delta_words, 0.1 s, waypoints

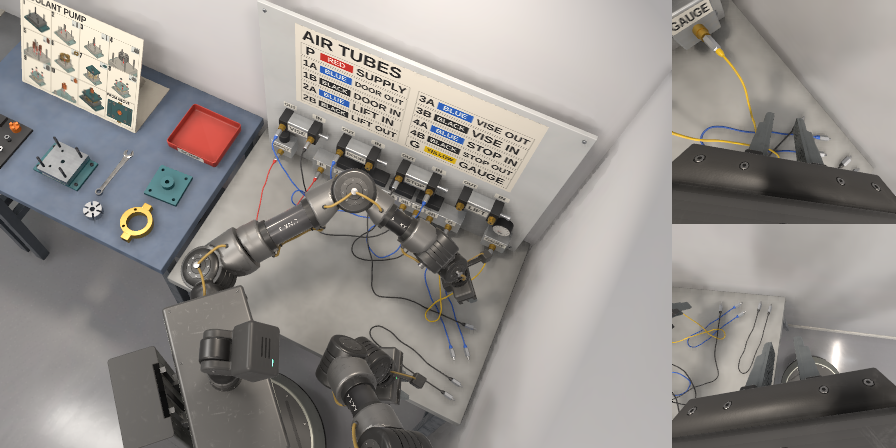R 213 1413 297, 47 88 -6, -12 0 -99, 28. L 428 1577 581, 48 88 -4, 15 -12 -98, 28. Base. Camera 1692, 4 90 44, 100 -5 0

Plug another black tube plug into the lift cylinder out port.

R away 1 L left 10 down 6 near 27 tipaway 3 cw 15 tipleft 2 B500500500
